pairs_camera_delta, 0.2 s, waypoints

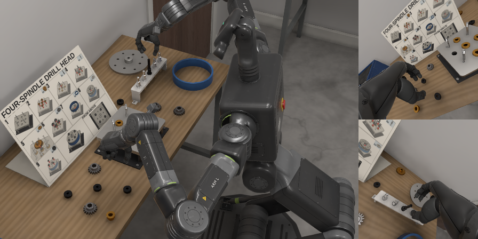R -117 -263 2067, 0 73 68, -90 -30 33, 35, tips 15 21 124, 23 72 125, 6 72 125, -10 40 66, -21 39 59. L -191 118 1685, 1 73 69, 91 28 -30, 36, tips 15 -21 125, 24 -72 126, 6 -72 126, -10 -40 66, -21 -39 59. Camera 1391, 0 -73 -68

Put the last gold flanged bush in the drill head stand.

R: position x=+0 y=+0 z=+0 grip=-1 thumb thumb_x=+0 thumb_y=+0 thumb_z=+0 index index_x=+0 index_y=+0 index_z=+0 middle middle_x=+0 middle_y=+0 middle_z=+0 ring ring_x=+0 ring_y=+0 ring_z=+0 little little_x=+0 little_y=+0 little_z=+0 | L: position x=-7 y=+28 z=-15 rotation rx=-0.4 ry=-5.7 rz=-4.9 grip=+2 thumb thumb_x=+0 thumb_y=+0 thumb_z=+0 index index_x=+0 index_y=-2 index_z=+0 middle middle_x=+0 middle_y=-2 middle_z=+0 ring ring_x=+0 ring_y=+0 ring_z=+0 little little_x=+0 little_y=+0 little_z=+0
